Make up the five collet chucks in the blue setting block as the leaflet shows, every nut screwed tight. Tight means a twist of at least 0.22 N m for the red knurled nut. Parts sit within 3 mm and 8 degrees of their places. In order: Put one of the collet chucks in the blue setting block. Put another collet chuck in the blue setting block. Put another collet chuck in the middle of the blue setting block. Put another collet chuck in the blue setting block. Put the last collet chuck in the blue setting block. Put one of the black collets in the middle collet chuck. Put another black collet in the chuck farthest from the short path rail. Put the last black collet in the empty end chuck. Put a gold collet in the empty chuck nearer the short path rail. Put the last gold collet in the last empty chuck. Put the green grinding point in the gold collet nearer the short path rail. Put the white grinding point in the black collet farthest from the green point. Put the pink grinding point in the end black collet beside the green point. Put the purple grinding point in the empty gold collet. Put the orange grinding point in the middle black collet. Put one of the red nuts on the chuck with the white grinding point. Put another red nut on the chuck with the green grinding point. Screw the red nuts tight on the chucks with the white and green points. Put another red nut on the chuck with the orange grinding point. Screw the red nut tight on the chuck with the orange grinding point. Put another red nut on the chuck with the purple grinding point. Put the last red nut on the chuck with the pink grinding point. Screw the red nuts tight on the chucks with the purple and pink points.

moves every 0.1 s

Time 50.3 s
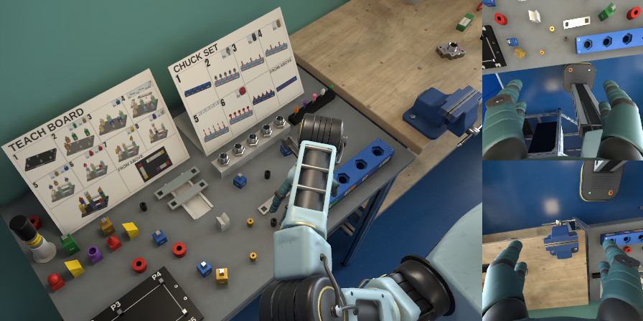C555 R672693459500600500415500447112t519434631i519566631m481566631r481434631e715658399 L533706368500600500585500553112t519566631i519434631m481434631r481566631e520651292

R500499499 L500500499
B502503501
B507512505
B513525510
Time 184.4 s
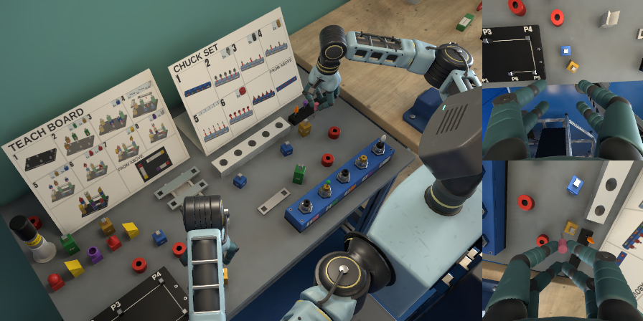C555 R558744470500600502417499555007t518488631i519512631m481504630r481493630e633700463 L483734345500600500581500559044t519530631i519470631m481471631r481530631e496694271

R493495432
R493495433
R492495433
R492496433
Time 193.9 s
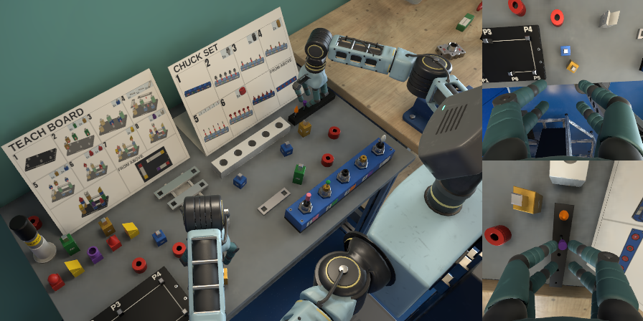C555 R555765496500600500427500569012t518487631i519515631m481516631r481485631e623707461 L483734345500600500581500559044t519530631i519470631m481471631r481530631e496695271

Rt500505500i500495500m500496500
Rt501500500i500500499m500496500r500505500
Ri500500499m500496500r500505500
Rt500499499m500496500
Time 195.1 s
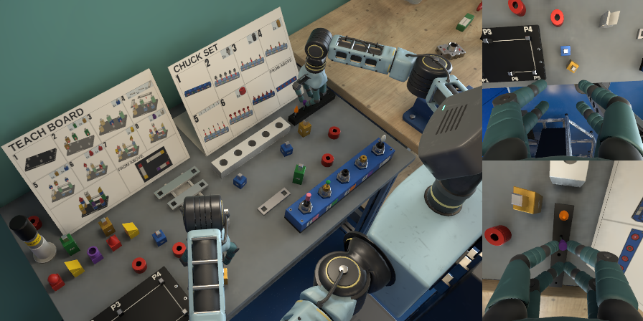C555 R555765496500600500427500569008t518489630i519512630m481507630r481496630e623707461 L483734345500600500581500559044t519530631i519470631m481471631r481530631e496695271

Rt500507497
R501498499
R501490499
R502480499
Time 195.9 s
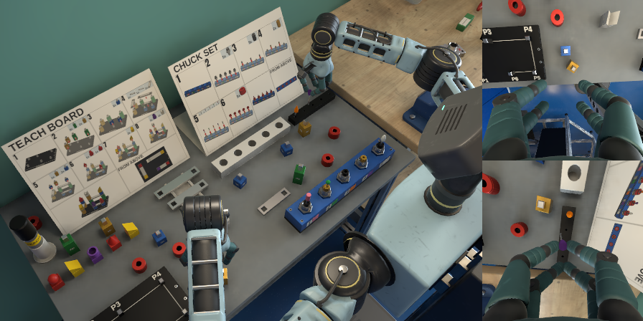C555 R557748492500600501427499568007t518489630i519512630m481507630r481496630e627702462 L483734345500600500581500559044t519530631i519470631m481471631r481530631e496695271

R530470459499500500500e540491503
R535482453e544495501
R537491449e542498499
R538495448
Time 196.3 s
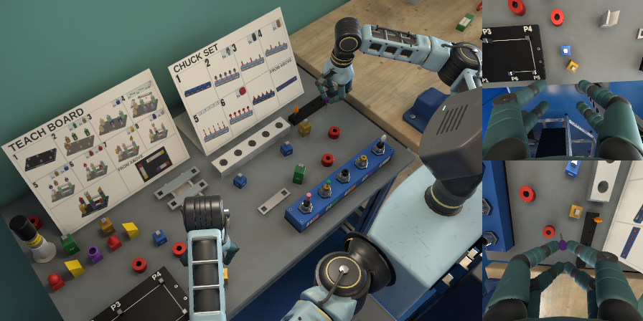C555 R569742475499600501427498568007t518489630i519512630m481507630r481496630e642699462 L483734345500600500581500559044t519530631i519470631m481471631r481530631e496695271

R537497447
R537497447
R538497447
R538497448
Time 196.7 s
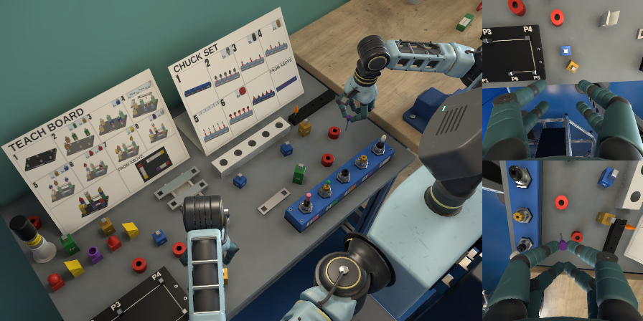C555 R582741457499600501427499568007t518489630i519512630m481507630r481496630e656700460 L483734345501600500581500559044t519530631i519470631m481471631r481530631e496695271

R536499450
R533501454
R525506464
R517509476
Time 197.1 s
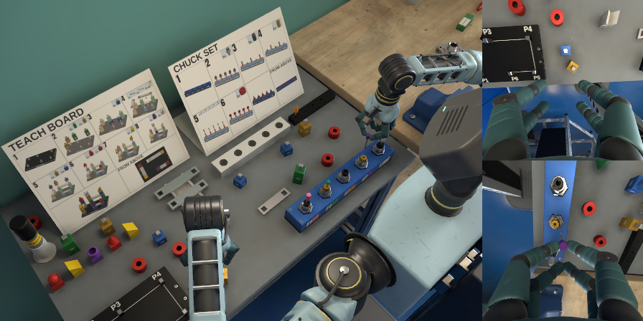C555 R592741442499600501427499568007t518489630i519512630m481507630r481496630e665699456 L483734345500600500581500559044t519530631i519470631m481471631r481530631e496695271

R509508487
R504504495499500500500
R502501498
hold
hold
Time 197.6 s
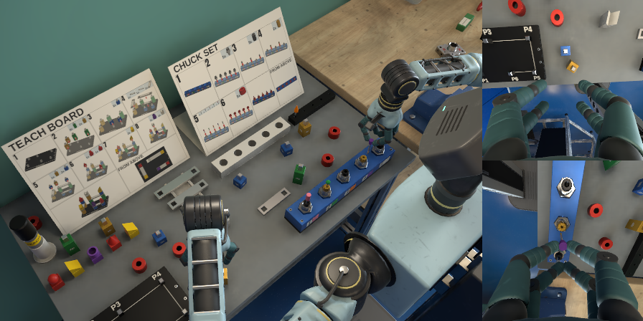C555 R593743439499600500427500568007t518489630i519512630m481507630r481496630e667700455 L483734345500600500581500559044t519530631i519470631m481471631r481530631e496695271

R501500499
R499501498
R497501497
R496502496
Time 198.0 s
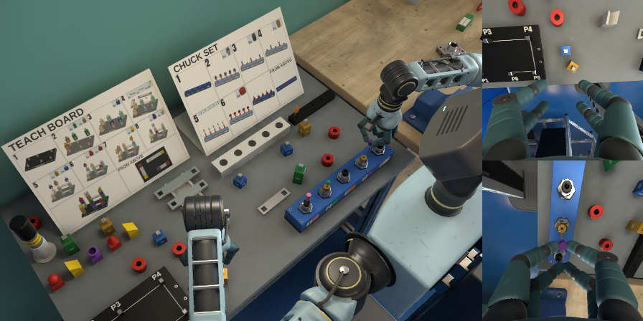C555 R592743439500600500427500568007t518489630i519512630m481507630r481496630e667700456 L483734345500600500581500559044t519530631i519470631m481471631r481530631e496695271

R495502496
R496502496
R497502496
R499502498500500500500
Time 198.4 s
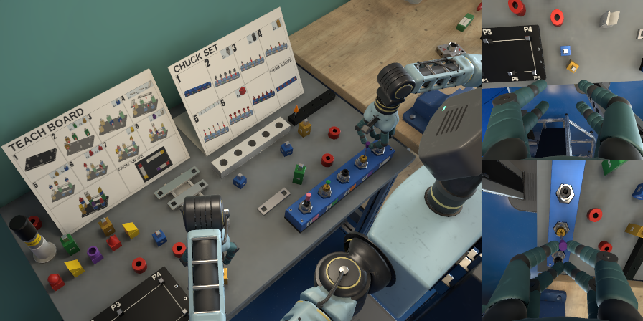C555 R591744438500600500427500568007t518489630i519512630m481507630r481496630e664700457 L483734345500600500581500559044t519530631i519470631m481471631r481530631e496695271

R501502499
R501503500
R501504499
R501505499
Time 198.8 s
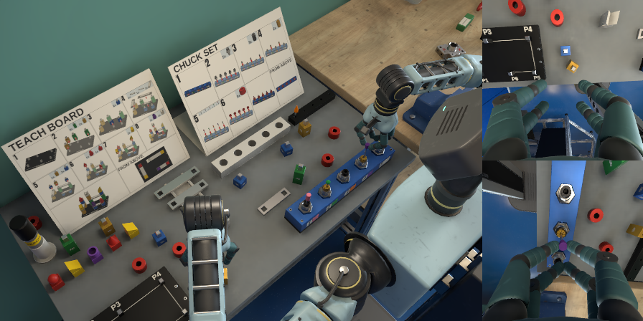C555 R591746438500600500427500568007t518489630i519512630m481507630r481496630e664701457 L483734345500600500581500559044t519530631i519470631m481471631r481530631e496695271

R501505499
R502506499
R502506498
R502506498
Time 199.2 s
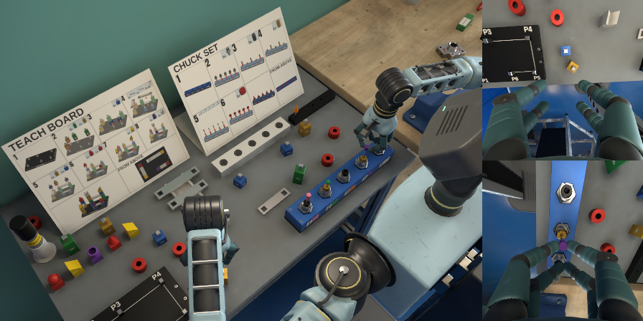C555 R591748437500600500427500568007t518489630i519512630m481507630r481496630e664701457 L483734345500600500581500559044t519530631i519470631m481471631r481530631e496695271

R502506498
R502507499
R502506498
R501506498
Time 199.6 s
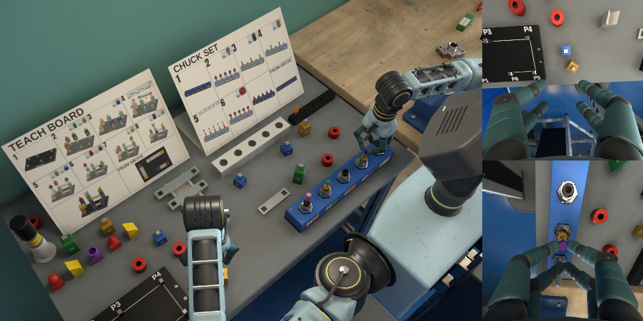C555 R591750437500600500427500568007t518489630i519512630m481507630r481496630e665702456 L483734345500600500581500559044t519530631i519470631m481471631r481530631e496695271

R501505498
R501504499
hold
hold
hold
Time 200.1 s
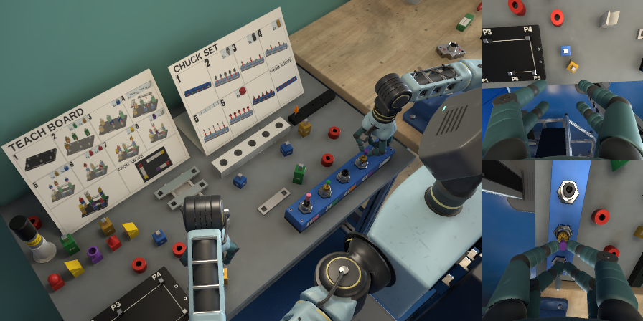C555 R591751437500600500427500568007t518489630i519512630m481507630r481496630e665703456 L483734345500600500581500559044t519530631i519470631m481471631r481530631e496695271

Rt500504499i500493497m500494497r500506497
Rt500501500i500499500m500499500r500501500
Rt500498500i500502500m500502500r500498500
Rt500496500i500504500m500504500r500496500
Rt500490500i500509500m500511500r500486500
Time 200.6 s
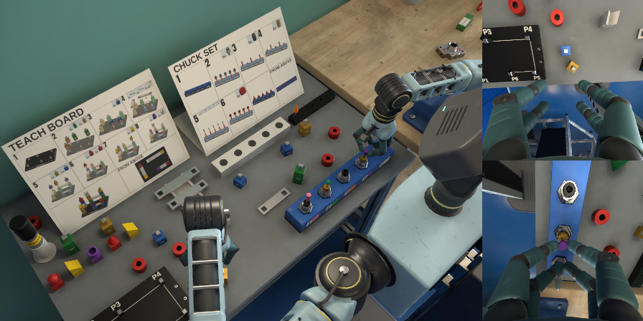C555 R591751437500600500427500568012t518487630i519515630m481509630r481494630e665703456 L483734345500600500581500559044t519530631i519470631m481471631r481530631e496695271

Rt500488500i500512500m500514500r500483500
Rt500492500i500507500
Ri500504500r500491500
hold
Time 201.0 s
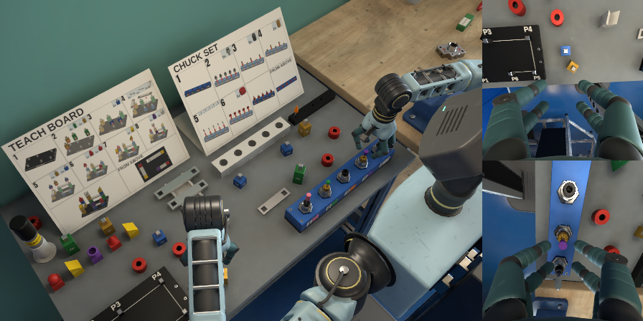C555 R591751437500600500427500568031t518476631i519524631m481522630r481478631e665703456 L483734345500600500581500559044t519530631i519470631m481471631r481530631e496695271

Rm500502501
R501495500e498495500
R501486500
R495477506500502500500
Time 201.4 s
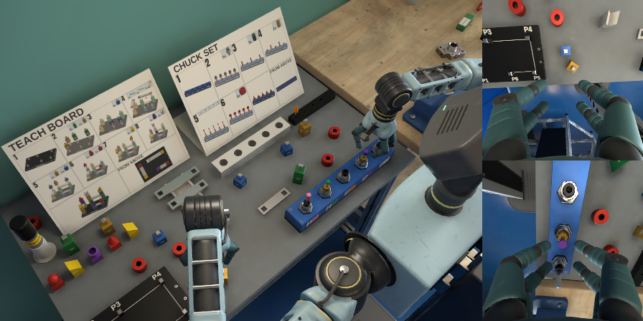C555 R591750437500600500427500568032t518476631i519524631m481524631r481476631e665701456 L483734345500600500581500559044t519530631i519470631m481471631r481530631e496694271

R484473519500506500500
R472477532500510499500
R463488543500513500500
R459499548500515500500
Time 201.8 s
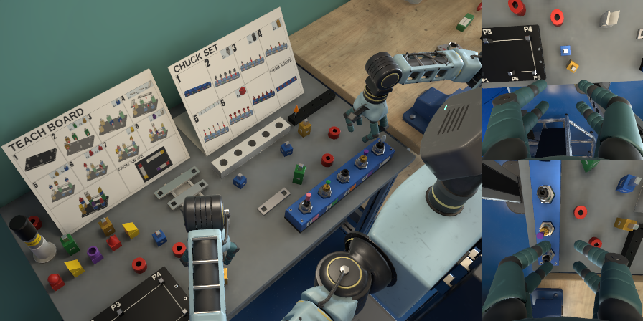C555 R583742447501600499434501575032t518476631i519524631m481524631r481476631e657700460 L483734345500600500581500559044t519530631i519470631m481471631r481530631e496694271

R457505550501517500500e462500509
R457506550501519500500
R457506551502519501500
R457507551502519501500
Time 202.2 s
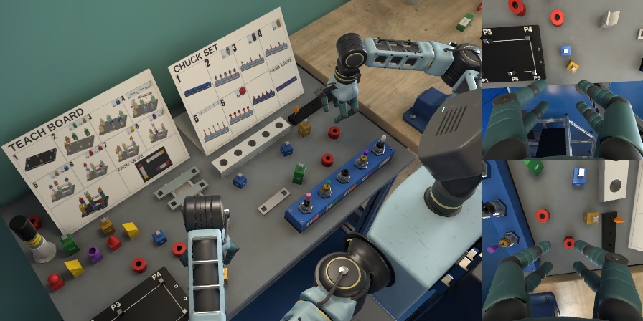C555 R567744465501600498452502588032t518476631i519524631m481524631r481476631e642700462 L483734345500600500581500559044t519530631i519470631m481471631r481530631e496695271

R458510550502518501500
R461517547502517501500
R467529540502515501500
R476536529502512501500
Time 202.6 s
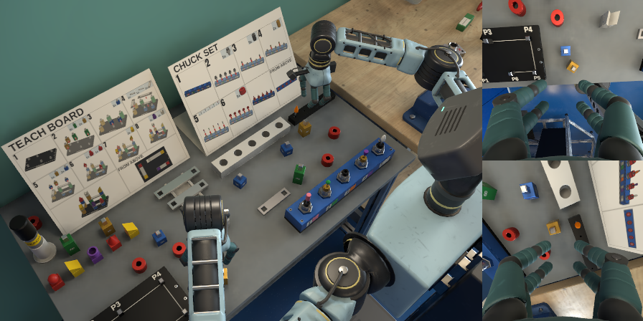C555 R553749482501600498472503596032t518476631i519524631m481524631r481476631e626702462 L483734345500600500581500559044t519530631i519470631m481471631r481530631e496695271

R487535517502508501500
R495526508502505501500e493508497
R500515503e499503499
R501506500
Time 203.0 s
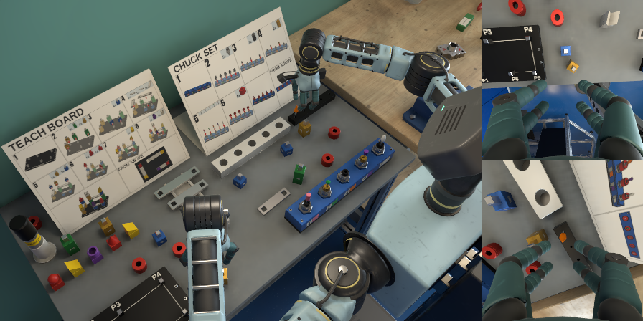C555 R549759487501600499480501598032t518476631i519524631m481524631r481476631e621705461 L483734345500600500581500559044t519530631i519470631m481471631r481530631e496695271

hold
hold
hold
R501506500501500501500t500504501i500496501m500494500r500504501
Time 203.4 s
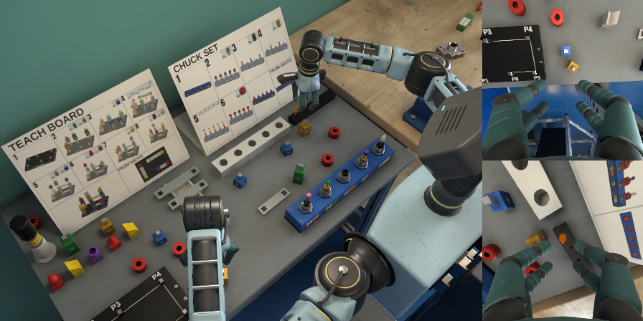C555 R549760486501600500480501598032t518476631i519524631m481524631r481476631e621705461 L483734345500600500581500559044t519530631i519470631m481471631r481530631e496695271

R500513500
R501518500501500501500t500504500i500496500r500504500
R501518500t500506500i500495500m500494500r500506500
R501513499t500506500i500494500m500494500r500506500
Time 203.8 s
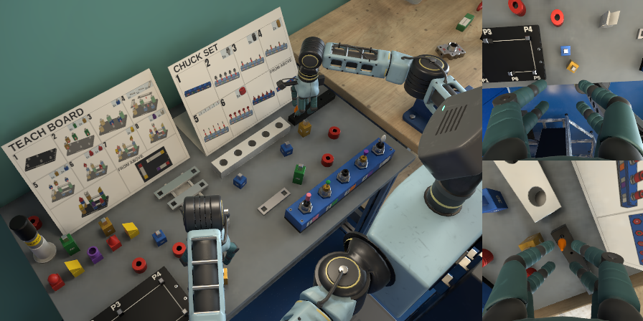C555 R549766487500600500480500598021t518482631i519519631m481517631r481482631e621708460 L483734345500600500581500559044t519530631i519470631m481471631r481530631e496695271

Rm500494500
Rt500505500i500495500m500494500r500506500
Rt500506500i500494500m500494500r500506500
Rt500506500m500494500r500506500
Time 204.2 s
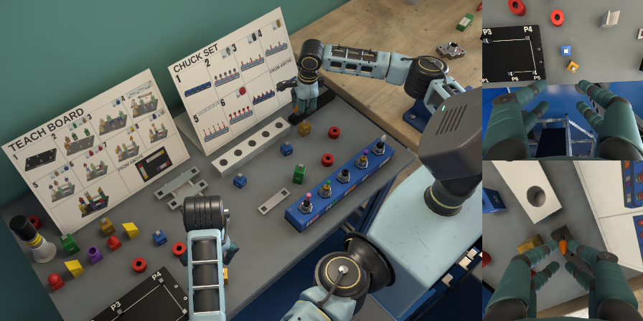C555 R549767486500600501480499598010t518488632i519514632m481510631r481488631e621708460 L483734345500600500581500559044t519530631i519470631m481471631r481530631e496695271

Rt500501500i500499500m500494500r500506500
Rm500494499r500506499
Rt500503499i500496499m500498499r500502499
Rt500507498i500491497m500495497r500505497
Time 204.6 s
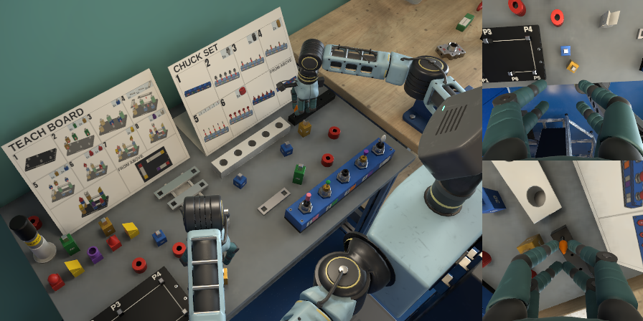C555 R549767486500600501480499598009t518489632i519514632m481506631r481492631e621708460 L483734345500600500581500559044t519530631i519470631m481471631r481530631e496695271

Rt500510496i500486495m500490495r500510495
Rt500511495i500483492m500487493r500513493
Ri500483493m500488494r500512494
hold
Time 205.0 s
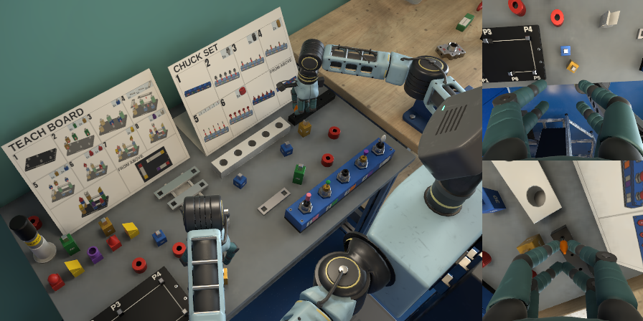C555 R549767486500600501480499598007t518490631i519513632m481505630r481494630e621708460 L483734345500600500581500559044t519530631i519470631m481471631r481530631e496695271

hold
R501490500
R502479499
R503464497500498500500
R506454492500496500500
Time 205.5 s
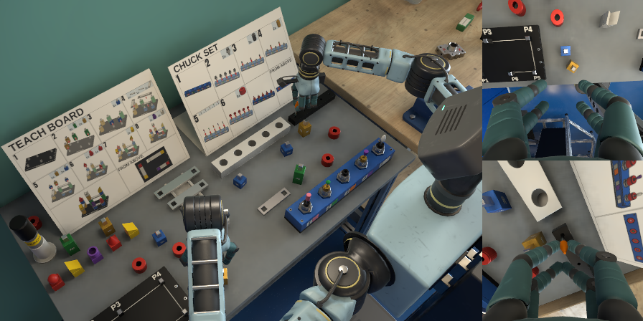C555 R549761486500600501479499598007t518490631i519513632m481505630r481494630e622706461 L483734345500600500581500559044t519530631i519470631m481471631r481530631e496695271

R512452481500494500500
R518456468499493500500e520482505
R525469456499492499500
R529482449499492499500
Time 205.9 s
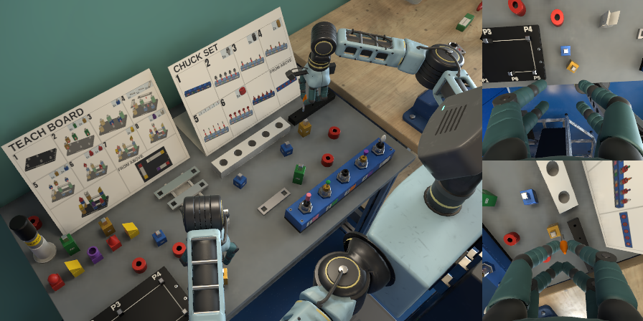C555 R554745477499600501471499596007t518490631i519513632m481505630r481494630e629700462 L483734345501600500581500559044t519530631i519470631m481471631r481530631e496695271

R531492445499491499500
R531495444499491499500
R531497443498490499500
R531497443498490499500
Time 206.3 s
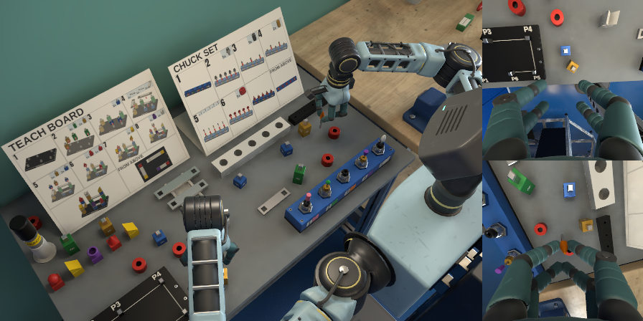C555 R564743457499600501461498592007t518490631i519513632m481505630r481494630e640701463 L483734345501600500581500559044t519530631i519470631m481471631r481530631e496695271

R531497443498491499500e518498499
R531497444499492499500
R530499446499493499500
R527501450499493499500
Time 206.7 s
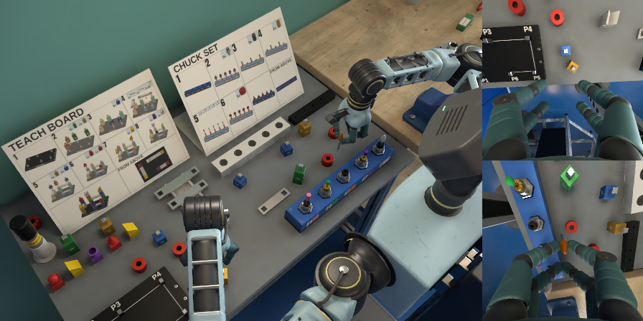C555 R574742437499600501451498587007t518490631i519513632m481505630r481494630e645700462 L483734345500600500581500559044t519530631i519470631m481471631r481530631e496695271

R522506461
R515509474498497499500
R508508486
hold
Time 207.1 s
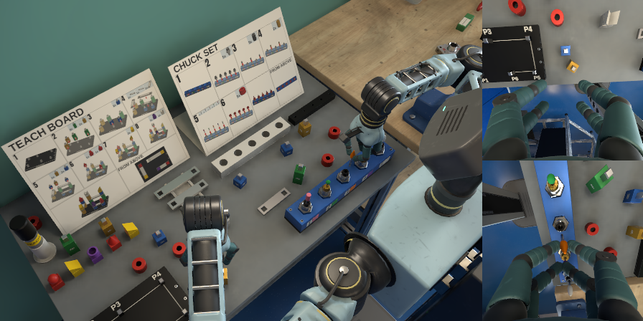C555 R580744426500600500447499585007t518490631i519513632m481505630r481494630e646701462 L483734345500600500581500559044t519530631i519470631m481471631r481530631e496695271

hold
hold
hold
R500500499
R498501498
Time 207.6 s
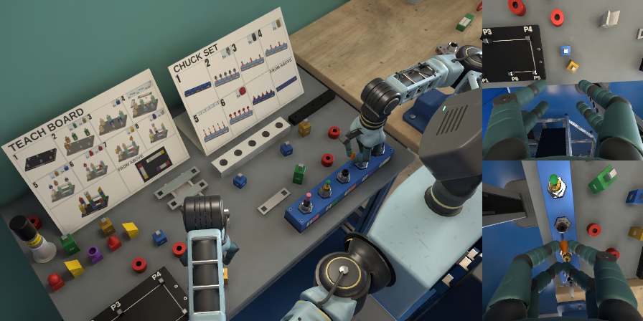C555 R580744426500600500447500585007t518490631i519513632m481505630r481494630e646701462 L483734345500600500581500559044t519530631i519470631m481471631r481530631e496695271

R497502497
R496502497
R495502497
R495502496
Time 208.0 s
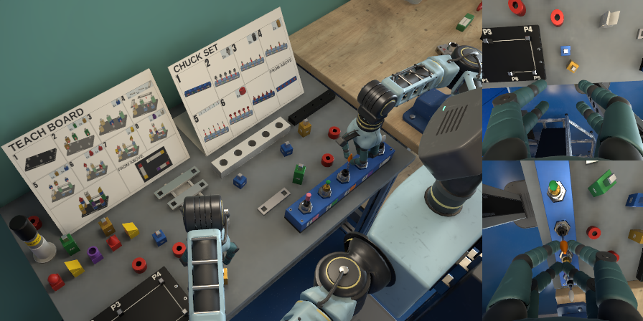C555 R578745425500600500447500585007t518490631i519513632m481505630r481494630e644702462 L483734345500600500581500559044t519530631i519470631m481471631r481530631e496695271

R497502497
R500503498
R501503500
R502504500
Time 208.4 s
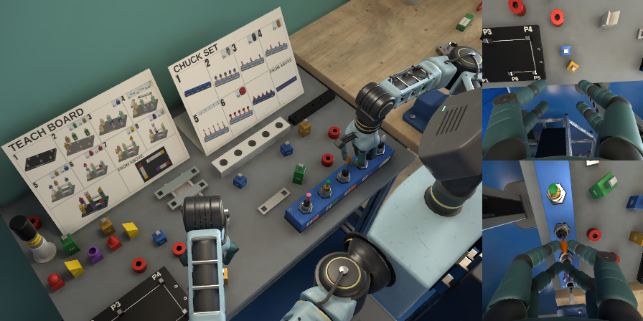C555 R577746424500600500447500585007t518490631i519513632m481505630r481494630e642702462 L483734345500600500581500559044t519530631i519470631m481471631r481530631e496695271

R501504500
R501505499
R502505499
R502506499
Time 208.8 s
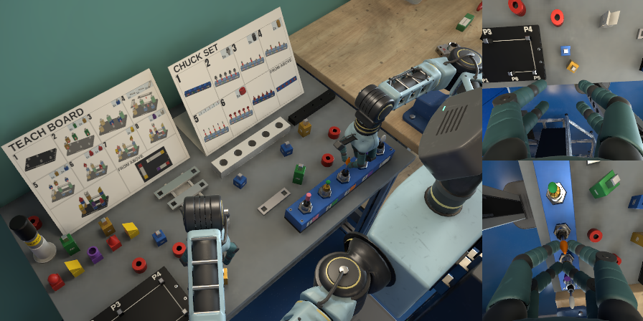C555 R577748424500600500447500585007t518490631i519513632m481505630r481494630e643703462 L483734345500600500581500559044t519530631i519470631m481471631r481530631e496695271

R502506499
R502506499
R502506499
R502507499
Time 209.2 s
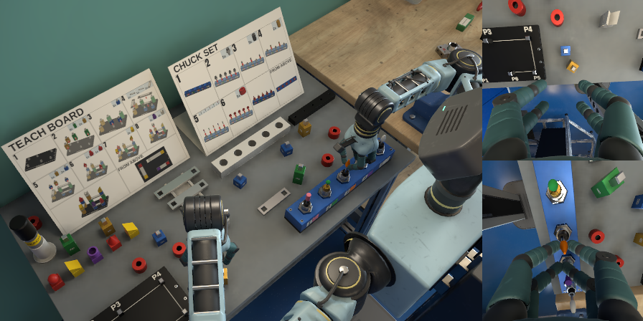C555 R577751424500600500447500585007t518490631i519513632m481505630r481494630e643704462 L483734345500600500581500559044t519530631i519470631m481471631r481530631e496695271

R502507499
R502506499
R502505499
R502503499
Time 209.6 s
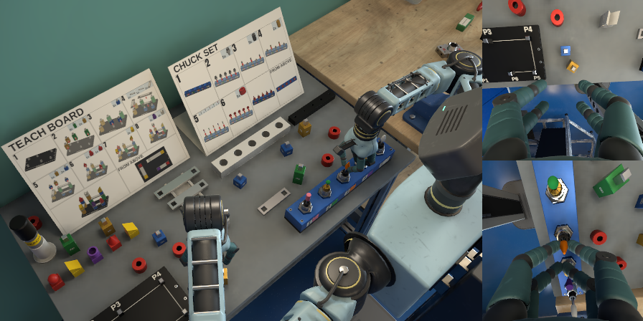C555 R577753424500600500447500585007t518490631i519513632m481505630r481494630e643705462 L483734345500600500581500559044t519530631i519470631m481471631r481530631e496695271

R502502499
hold
Rt500509496i500483492
hold
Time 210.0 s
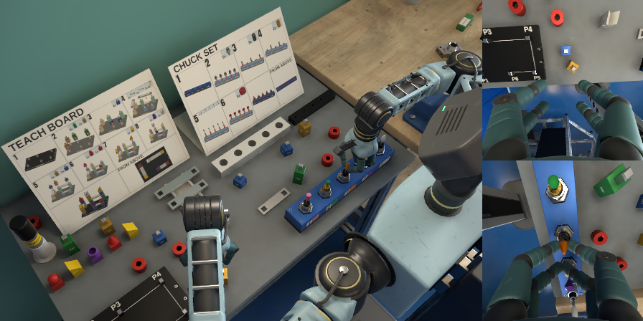C555 R578753424500600500447500585007t518490631i519513631m481505630r481494630e644706462 L483734345500600500581500559044t519530631i519470631m481471631r481530631e496695271

hold
Rt500505499i500491497m500494498r500506498
Rt500501500i500501500m500501500r500501500
Rt500498500i500503500m500502500r500498500
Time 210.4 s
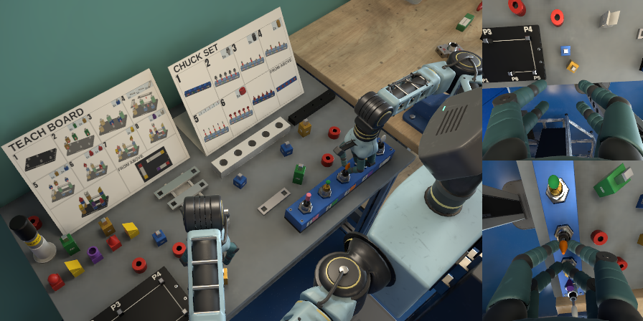C555 R578753424500600500447500585009t518489632i519514632m481506631r481493631e644706462 L483734345500600500581500559044t519530631i519470631m481471631r481530631e496695271

Rt500496499i500505500m500504500r500496500
Rt500490499i500509500m500512500r500489500
Rt500485499i500514499m500518500r500483500
Rt500488500i500509499
